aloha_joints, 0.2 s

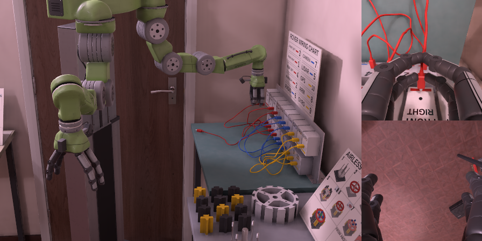R joints 63 6 87 23 111 158 44, 296 -617 297, 0 0 -100, 100 7 0, 126, tips 18 -74 147, 18 74 147, -18 74 147, -18 -74 147. L joints 52 26 45 29 43 -121 -68, 432 631 157, 3 1 -100, -52 85 -1, 0, tips 18 5 145, 18 -3 145, -18 -12 146, -18 11 146. Torso joints 822. Base. Camera 1062 -1501 918, -41 83 -37, 89 45 1
[0.899, 0.453, 0.778, 0.503, 0.742, -2.111, -1.195, 0.00, 0.018, 0.005, 0.145, 0.018, -0.003, 0.145, -0.018, -0.012, 0.146, -0.018, 0.011, 0.146, 1.099, 0.098, 1.525, 0.409, 1.937, 2.763, 0.767, 1.00, 0.018, -0.074, 0.147, 0.018, 0.074, 0.147, -0.018, 0.074, 0.147, -0.018, -0.074, 0.147, 0.822, 0.000, 0.000, 0.000]

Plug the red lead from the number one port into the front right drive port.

[0.898, 0.454, 0.777, 0.503, 0.742, -2.111, -1.194, 0.00, 0.018, -0.022, 0.127, 0.018, 0.033, 0.117, -0.018, 0.030, 0.117, -0.018, -0.030, 0.117, 1.099, 0.098, 1.525, 0.409, 1.937, 2.763, 0.767, 1.00, 0.018, -0.074, 0.147, 0.018, 0.074, 0.147, -0.018, 0.074, 0.147, -0.018, -0.074, 0.147, 0.822, 0.000, 0.000, 0.000]
